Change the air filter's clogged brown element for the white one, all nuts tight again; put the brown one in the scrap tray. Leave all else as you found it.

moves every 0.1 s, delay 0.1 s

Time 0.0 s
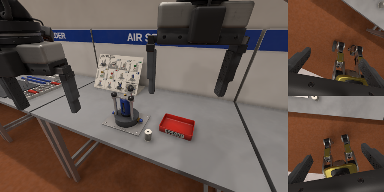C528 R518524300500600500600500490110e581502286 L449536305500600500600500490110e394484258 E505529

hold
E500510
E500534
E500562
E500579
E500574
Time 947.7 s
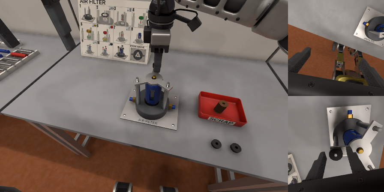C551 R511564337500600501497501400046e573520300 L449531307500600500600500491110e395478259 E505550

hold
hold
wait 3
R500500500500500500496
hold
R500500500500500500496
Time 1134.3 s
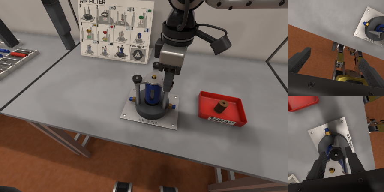C551 R518564314501600500466501406043e586505291 L449531307500600500600500491110e395478259 E505550

hold
R500500500500500500496
hold
R500500500500500500496
hold
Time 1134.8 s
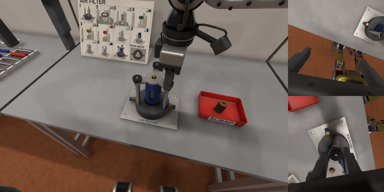C551 R518564314501600500466501406031e586505291 L449531307500600500600500491110e395478259 E505550

R500500500500500500496
hold
R500500500500500500496
hold
hold
hold
R500500500500500500506
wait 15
R500500500500504500500
R500500500500518500500
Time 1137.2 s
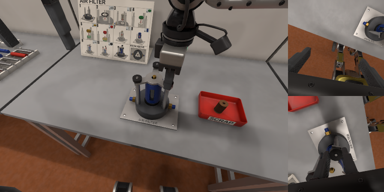C551 R518564314501600500466501406027e586505291 L449531307500600500600500491110e395478259 E505550

R500500500500532500500
R499500500500539500500
R499500500500540500500
R499500500500540500500
R500500500500540500500
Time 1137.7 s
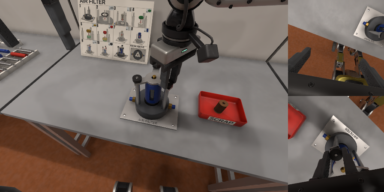C551 R518564314501600500418501443027e586503291 L449531307500600500600500491110e395478259 E505550

R500500500500540500500
R500500500500541500500
R500500500500541500500
R500500500500540500500
R500500500500540500500
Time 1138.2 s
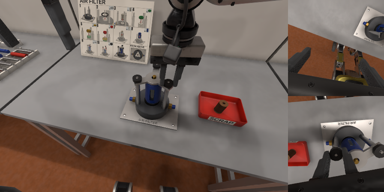C551 R518564314500600499401501515027e585499289 L449531307500600500600500491110e395478259 E505550

R500500500500540500500
R500500500500540500500
R500500500500540500500
R500500500500540500500
R500500500500540500500
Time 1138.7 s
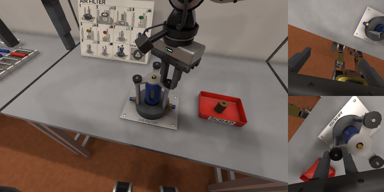C551 R518564314500600499437501578027e584496288 L449531307500600500600500491110e395478259 E505550

R500500500500540500500
R500500500500539500500
R500500500500533500500
R500500500500527500500
R500500500500524500500
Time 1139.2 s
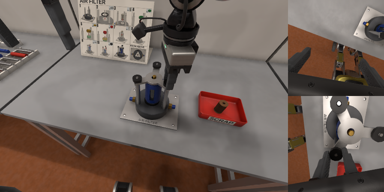C551 R518564314499600499495501600027e583491286 L449531307500600500600500491110e395478259 E505550

R499501499500523499500
R500501499500521499500
R500500500500514500500
hold
hold
